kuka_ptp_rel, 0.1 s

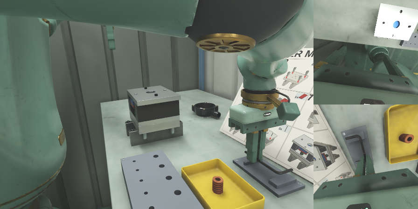R joints 89 26 -99 71 -120 88 -70, 574 -174 42, 0 0 -100, -100 0 0, 5. L joints 151 62 -116 135 156 -109 97, 323 250 314, 0 0 -100, -9 -100 0, 109. Torso joints 304. Base. Camera 265 -479 287, 26 92 -27, 95 -29 -7

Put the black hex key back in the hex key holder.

R: PTP_REL {A1 -0.19, A2 -0.01, A3 -0.02, A4 0.02, A5 -0.07, A6 -0.18, A7 0.14}
R: GRIP(0.0)
